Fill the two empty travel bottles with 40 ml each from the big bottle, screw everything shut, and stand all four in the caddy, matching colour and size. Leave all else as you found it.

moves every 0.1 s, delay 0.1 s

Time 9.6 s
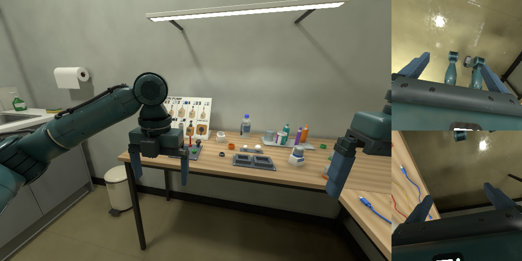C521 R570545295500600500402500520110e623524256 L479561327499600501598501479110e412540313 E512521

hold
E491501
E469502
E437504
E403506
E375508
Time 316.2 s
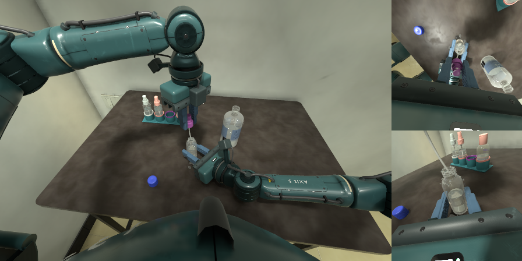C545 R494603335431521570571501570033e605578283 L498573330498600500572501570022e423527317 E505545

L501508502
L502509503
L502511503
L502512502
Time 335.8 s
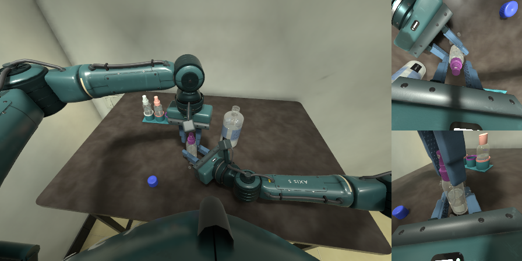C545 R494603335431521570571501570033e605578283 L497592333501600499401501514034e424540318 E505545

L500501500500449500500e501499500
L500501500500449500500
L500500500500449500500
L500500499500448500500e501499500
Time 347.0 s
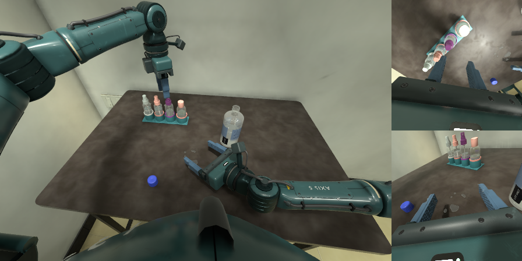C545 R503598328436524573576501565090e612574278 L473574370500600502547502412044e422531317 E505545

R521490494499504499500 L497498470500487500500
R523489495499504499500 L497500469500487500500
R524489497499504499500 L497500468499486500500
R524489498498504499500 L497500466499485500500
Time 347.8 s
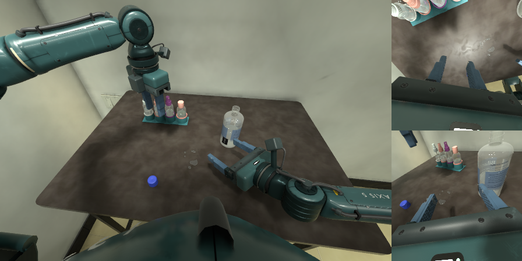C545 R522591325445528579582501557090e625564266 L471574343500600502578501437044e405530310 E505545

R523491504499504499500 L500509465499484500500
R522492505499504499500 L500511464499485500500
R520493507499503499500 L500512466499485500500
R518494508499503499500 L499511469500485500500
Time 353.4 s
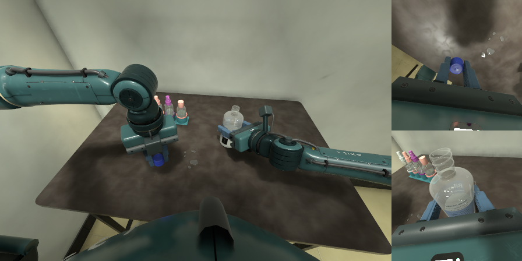C545 R529592353457534584589500545063e620560276 L479588312499600500593501537027e402534309 E505545

L521474515500484500500
L523476515500484500500
L524478515500483500500e525483509
L527480517500482500500
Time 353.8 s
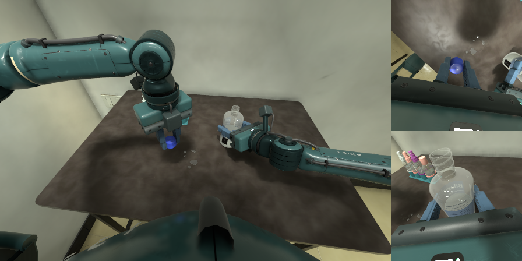C545 R529592353457534584589501545063e620560276 L487577319498600500582502557027e412529313 E505545

L528482519500482500500
L529483519501483500500
L529483518501483499500
L529484518501483499500
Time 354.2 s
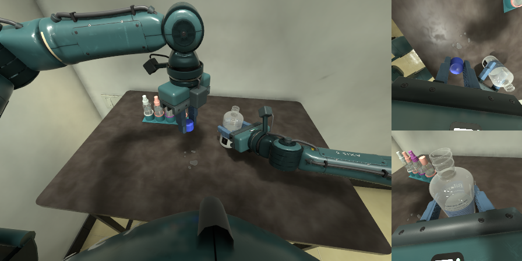C545 R529593353457534584589501545063e620560276 L499570327498600499564502576027e424523316 E505545

L529487518500483500500
L528491518500484500500
L528494519501484500500
L528495519501485500500
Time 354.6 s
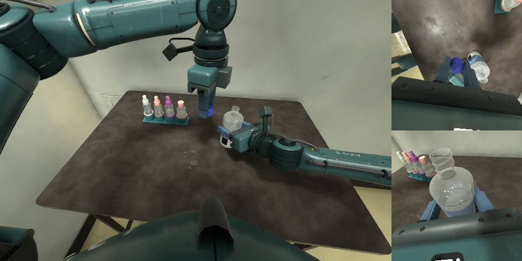C545 R529592353457534584589501545063e620560276 L511564334498600498544502590027e437520318 E505545

L528495518501486500500
L526498516501487499500
L523501514501488499500
L521505514500489500500
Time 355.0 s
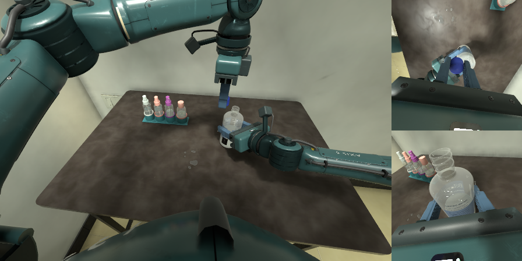C545 R529592353457534584589501545063e620560276 L523562342499600499524501597027e451519318 E505545

L520507513500489500500e526501496
L517510510500491500500
L513512507501492499500
L508514505501494500500
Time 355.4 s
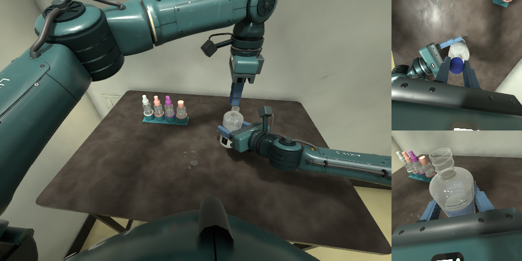C545 R529592353457534584589501545063e620560276 L531565347499600498509502600027e462520316 E505545

L504513504500496500500
L501509502
hold
hold
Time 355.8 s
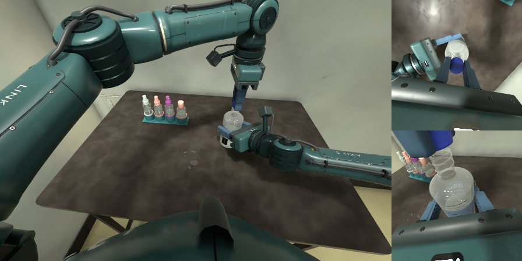C545 R529592353457534584589501545063e620560276 L533570349499600498503502600027e464523317 E505545

hold
L500501500
L500503500
L501505500
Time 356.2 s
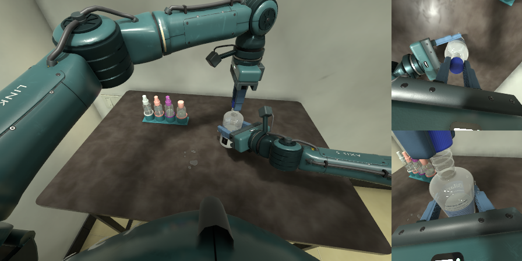C545 R529592353457534584589501545063e620560276 L533570349499600499503501600027e464523317 E505545

L501505500
L501504500
L501504500
hold
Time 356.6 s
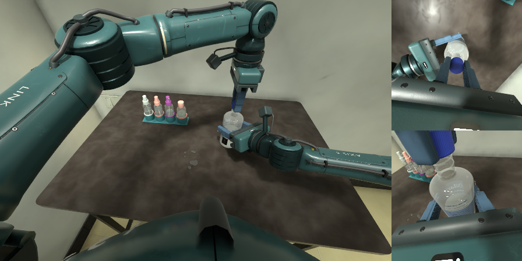C545 R529592353457534584589501545063e620560276 L533571349499600499503501600027e464523317 E505545

hold
hold
hold
hold
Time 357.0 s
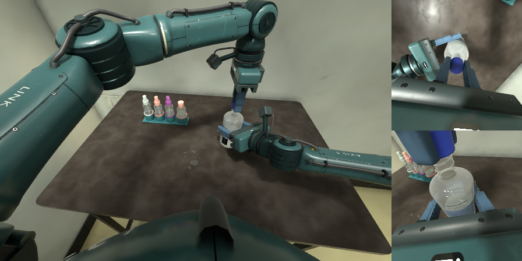C545 R529592353457534584589501545063e620560277 L533571349499600499503501600027e464523317 E505545

L500502500
L499501500
L499501500500504500500
L499502500500508500500
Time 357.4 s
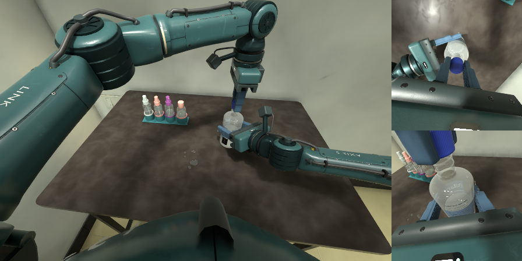C545 R529592353457534584589500545063e620560277 L533571349499600499503501600027e464523317 E505545

L499503499500512500500
L500503499500513500500
L500503499500514500500
L500502500500513500500
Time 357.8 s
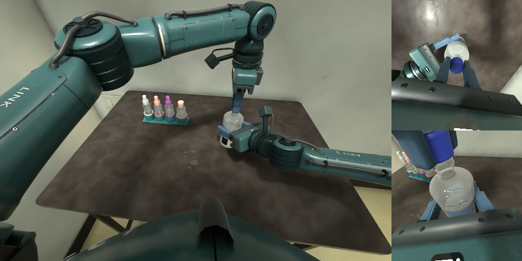C545 R529592353457534584589500545063e620560276 L533572349499600499518501598027e463524317 E505545

L500501500500509500500
hold
hold
hold
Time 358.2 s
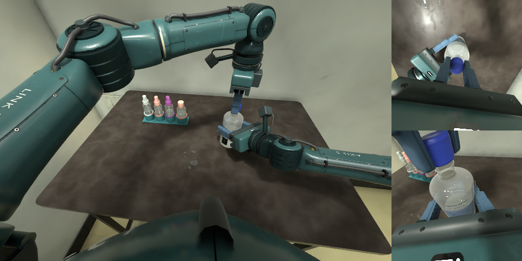C545 R529592353457534584589501545063e620560276 L533573349499600499530501595027e463525317 E505545

L500502500500518500500e500500500
L500503500500537500500
L500504500500545500500
L500503500500546500500e500503501
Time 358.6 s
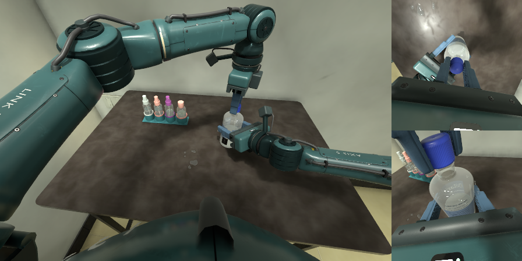C545 R529592353457534584589500545063e620560276 L533573348498600500553501585027e463525317 E505545

L500503499499546500500
L500501499499546500500
L499501499499546500500
L499501499499546500500e498501500
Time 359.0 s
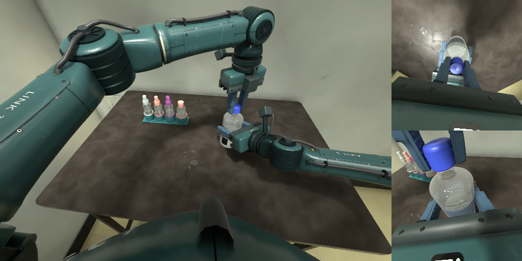C545 R529592353457534584589500545063e620560276 L533574348499600501594501534027e463527318 E505545

L499501499500546500500
L499501499500546501500
L499501499499546501500
L499501499499546501500
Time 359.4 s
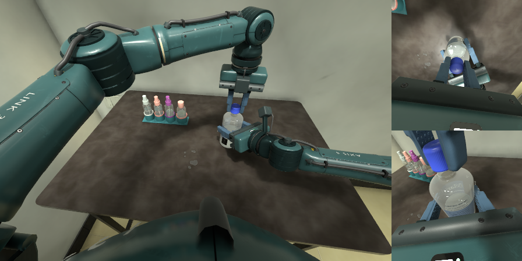C545 R529592353457534584589500546063e620560277 L532574347500600502595501469027e463528318 E505545

L499501499500546501500e500500500
L499501500500546501500
L498502500499546501500
L498502500500546501500
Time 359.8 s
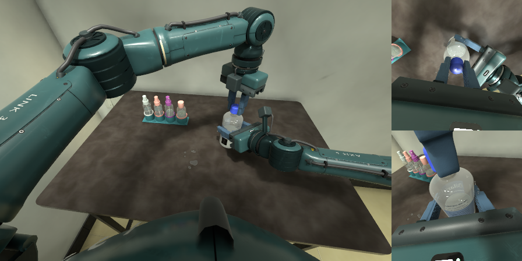C545 R529592353457534584589500546063e620560277 L532575347501600502556501417027e463528318 E505545

R501500501500500501500 L498502500500545501500e500501500
L497502500500545501500
L497502500500546501500
L498502500500546501500
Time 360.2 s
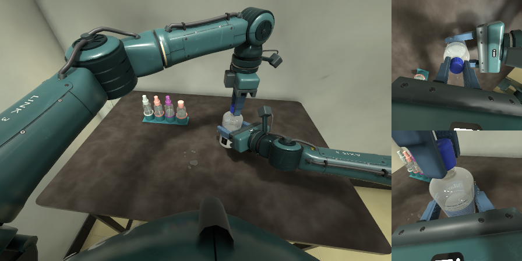C545 R528592353457534583589500546063e620560277 L531575347502600501493501400027e463529318 E505545

R502500501 L498502501500546501500e500500500
L498502501500546501500
L498502501500546501500
L498502500500545501500
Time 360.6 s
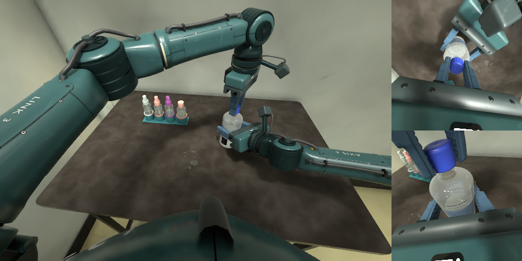C545 R528592353457535583589500546063e620560277 L530575348502600500433501426027e463530318 E505545

L498502501500545500500e498499500
L498502501500546500500
L499502501501546500500
L499502501501546500500
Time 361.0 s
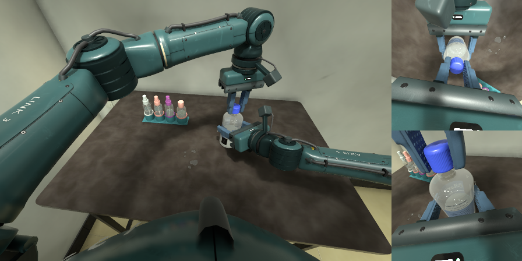C545 R528592353457535583589500546063e620560277 L531575349502600499401502483027e463530318 E505545

L499502501500546500500
L499502502500546500500
L499501502500545500500e499499500
L499501501500542500500
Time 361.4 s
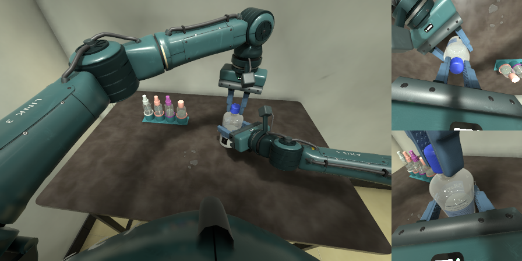C545 R529592353457534583589501546063e620560277 L531575349501600498412501547027e463531319 E505545

L499501501500527500500
L499501501500511500500
hold
hold
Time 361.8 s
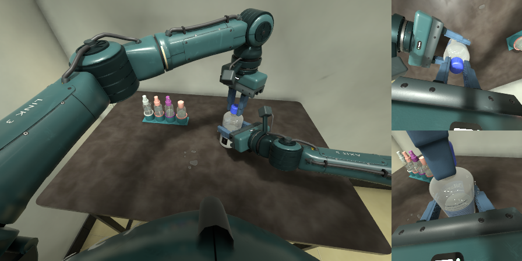C545 R529593353457534583589500546063e620560277 L532575349500600498438501578027e463531319 E505545

L499501500500499500515
hold
hold
hold
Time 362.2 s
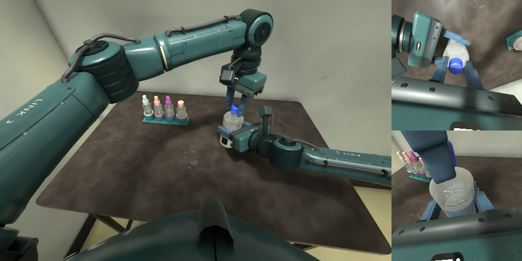C545 R529592353457534584589501546063e620560276 L531575349500600498438501578041e463531319 E505545

L500500500500496500500
L500500500500478500500
L501500500500457500500
L501500500500445500500e500496499
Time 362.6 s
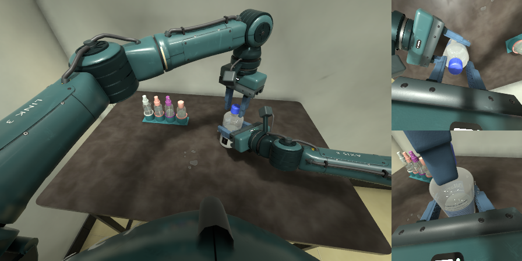C545 R529592353457534584589501546063e620560276 L531575349500600498429501570042e463532319 E505545

L501500500500443500500
L500499500500443500500
L500500500500444500500
L500501500500443500500
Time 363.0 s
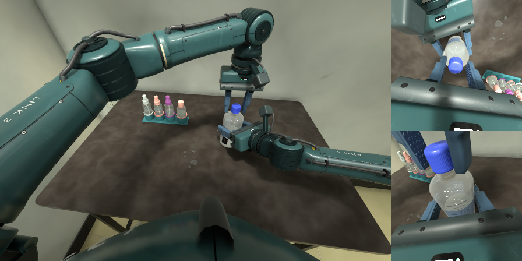C545 R529592353457534584589501546063e620559276 L531575349502600499400502497042e463530318 E505545

L500501500500443500500e500497500
L500500499500443500500
L500499500500443500500
L500499500499443500500e500496499
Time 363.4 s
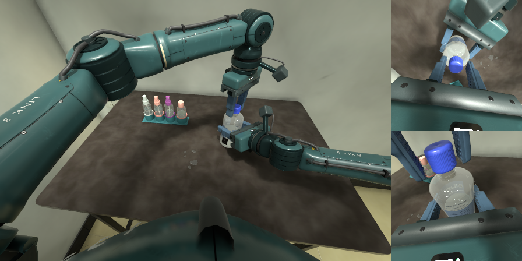C545 R529592353457534584589501546063e620560276 L530575348502600501434502425042e463530318 E505545

L500500500499444500500
L500500500500444500500
L500501500500443500500
L500500500500443500500
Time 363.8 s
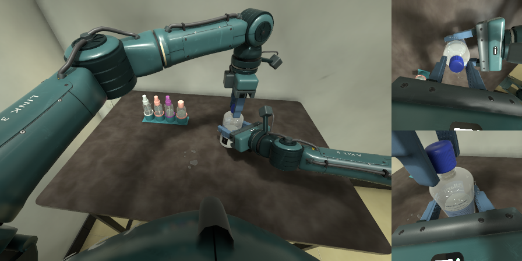C545 R529592353457534584589501546063e620560276 L531575347501600501509501400042e463529318 E505545

L500500500500443500500e502496500
L501500500500443500500
L501499500500443500500
L500499500499443500500e501496499
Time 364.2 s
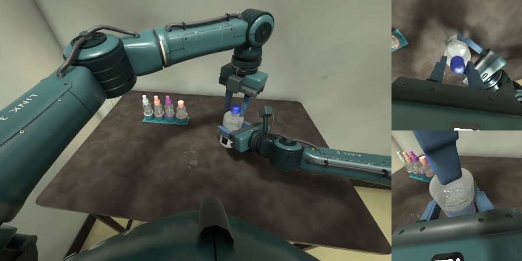C545 R529592353457534584589501546063e620560276 L532575347500600502579501439042e463528318 E505545

L500499500500444500500
L500499500500444500500
L500500500500443500500
L499500500500443500500e500497500
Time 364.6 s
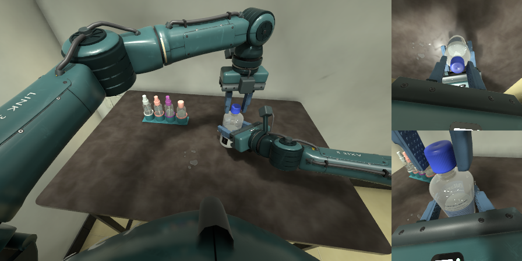C545 R529592353457534584589501546063e620560276 L533575347499600501599501515042e463527318 E505545

L499501500500443500500
L499500500500443500500e498495499
L500500500500447500460
L500499500500466500460
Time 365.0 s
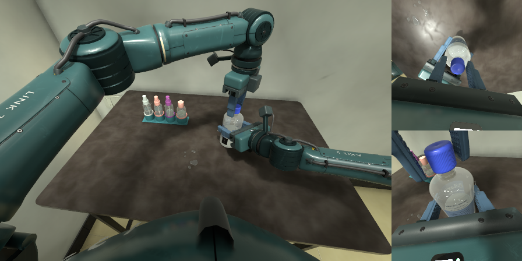C545 R529592353457534583589501546063e620560276 L533575348498600499556502583042e463526318 E505545

L500500500500487500462
hold
hold
hold
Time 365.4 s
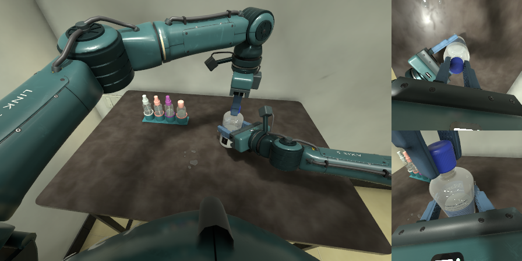C545 R529592353457534583589501546063e620560276 L533575349499600499528501596027e463525318 E505545

L500501499500519500500
L500501500500539500500
L500501500500548500500e499500500
L499501500500549500500
